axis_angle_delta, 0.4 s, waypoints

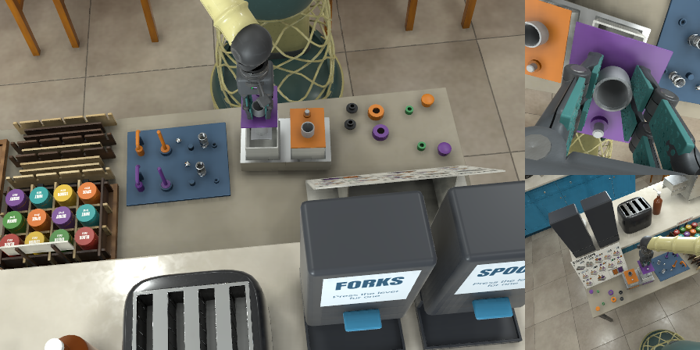R 709 -53 1038, 1 0 -100, -6 -100 0, 30. Camera 1534 -13 2289, -46 -3 -89, 5 100 -5

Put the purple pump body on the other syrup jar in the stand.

position: 0.1 0.1 -4.7; rotation: -0.47 -0.88 0.03 1.1; gripper: 2.3
